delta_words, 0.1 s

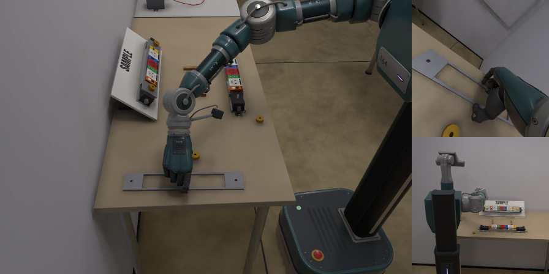R -43 737 572, 0 100 0, 3 0 -100, 36, tips 15 12 112, 15 81 113, 7 44 74, -10 40 66, -22 39 59. Base. Camera 744, 1 70 71, 100 -2 0

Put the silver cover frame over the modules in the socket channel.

R left 1 down 1 close 1t500500500i500500500m500500500r500499499l500500500 B500500500
